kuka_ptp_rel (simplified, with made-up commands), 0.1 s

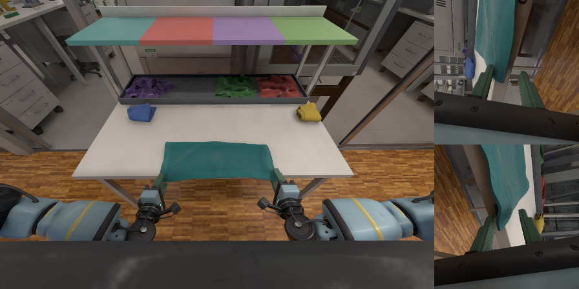R joints 82 49 -119 126 -32 -86 24, 439 -216 811, 94 0 -34, 34 0 94, 40. L joints 81 45 -122 123 -33 -89 27, 433 206 788, 94 0 -34, -34 0 -94, 41. Torso joints 433. Base. Head 0 52. Camera 175 0 1336, 62 0 -78, 0 -100 0

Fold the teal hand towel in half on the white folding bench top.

L: PTP_REL {A1 -0.19, A2 0.05, A3 -0.07, A4 0.18, A5 -0.24, A6 -0.23, A7 -0.03}
L: GRIP(39.9)
